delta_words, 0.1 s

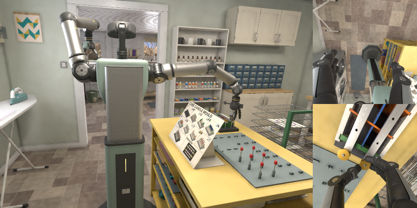R 623 488 1393, 1 100 1, 69 -1 72, 17, tips 0 -17 144, 23 9 144, 0 17 147, -23 78 145. L -540 71 1563, 0 100 0, 97 0 23, 126, tips 0 76 145, 23 -74 147, 0 -74 147, -23 -74 147. Base. Camera 1432, 1 26 96, 100 -3 0

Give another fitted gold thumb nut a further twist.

R up 1 near 1 cw 11 close 15t500511496i500498499m500486495r500500499 L right 0 B500500500
